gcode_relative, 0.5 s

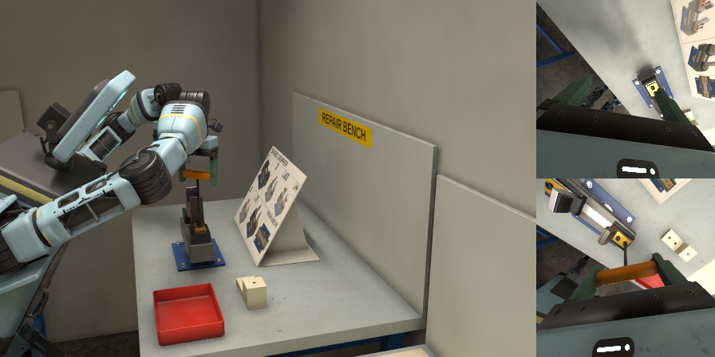R 477 66 1135, -1 0 -100, 87 -49 -1, 89. L 382 372 1126, 1 0 -100, 82 -57 0, 110. Base. Camera 560 -1385 1546, 7 96 -28, 100 -8 -2

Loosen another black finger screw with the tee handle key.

T1 G91 G1 X-1.8 Y-0.7 Z3.7 A-0.1 B0.0 C-51.6 S79.4
